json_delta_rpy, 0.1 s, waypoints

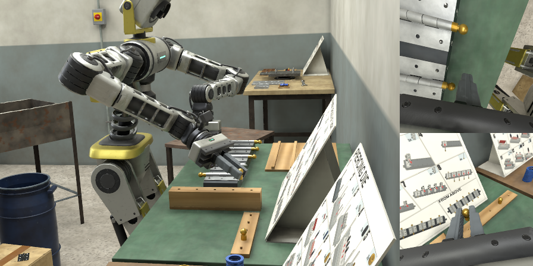R 405 -500 123, 76 -47 -46, -53 -85 0, 13. L 246 -68 41, -1 -6 -100, -100 3 1, 0. Base. Camera 541 -1776 511, -17 96 -22, 99 16 -5

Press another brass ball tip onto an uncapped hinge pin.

{"right": {"position": {"x": 1.6, "y": 51.0, "z": 10.0}, "rotation": {"roll": 6.4, "pitch": 10.2, "yaw": -0.4}, "grip": 0.00}, "left": {"position": {"x": -0.3, "y": -10.2, "z": 0.0}, "rotation": {"roll": -2.1, "pitch": 0.1, "yaw": 0.0}}, "base": {"forward": -0.6, "left": 0.0, "turn_left": 0.0}}
